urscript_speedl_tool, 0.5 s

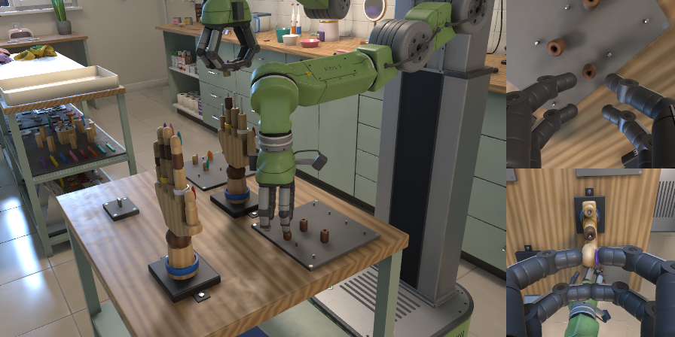R -54 184 903, 0 100 0, 83 0 55, 10, tips 18 -13 131, 18 13 131, -18 5 128, -18 -6 128. L 28 437 741, 0 100 0, -20 0 -98, 27, tips 18 21 147, 18 -21 146, -18 -21 146, -18 20 146. Base. Camera 1269, -2 40 91, 100 5 0

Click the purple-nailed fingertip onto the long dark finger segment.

speedl(in_tool([0.002, -0.001, 0.060, 0.05, 0.13, 0.07]), a=5) # right
rq_move(255) # right
set_thumb([0.000, 0.000, 0.000]) # right
set_index([-0.002, -0.001, 0.000]) # right
set_middle([0.000, 0.000, 0.000]) # right
set_ring([0.000, 0.000, 0.000]) # right
speedl(in_tool([0.000, 0.000, 0.000, 0.00, 0.00, 0.00]), a=5) # left
rq_move(201) # left
set_thumb([0.000, 0.000, 0.000]) # left
set_index([0.000, 0.000, 0.000]) # left
set_middle([0.000, 0.000, 0.000]) # left
set_ring([0.000, 0.000, 0.000]) # left
set_base([0.000, 0.000, 0.000])
